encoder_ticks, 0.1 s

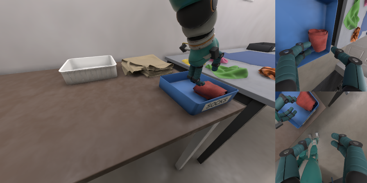R joints 115 86 -97 108 -68 85 -37, 415 -316 281, 0 1 -100, -20 -98 -1, 55, tips 0 -37 145, 12 35 147, -12 35 147. L joints 118 5 -130 64 -18 11 -24, 551 -204 110, 32 -55 -77, 39 -67 64, 53, tips 0 36 146, 12 -35 147, -12 -35 146. Torso joints 484. Base. Head 8 35. Camera 195 12 257, 81 11 -57, 14 -99 0
3358,3030,944,3277,1275,3021,1628,55,0,-37,145,12,35,147,-12,35,147,3390,2110,571,2772,1845,2175,1778,53,0,36,146,12,-35,147,-12,-35,146,484,0,0,2048,2139,2446

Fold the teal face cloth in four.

3357,3029,944,3277,1275,3020,1628,55,0,-37,146,12,35,147,-12,35,147,3442,2163,581,2841,1844,2205,1778,55,0,36,146,12,-35,147,-12,-36,146,484,0,0,2048,2138,2446
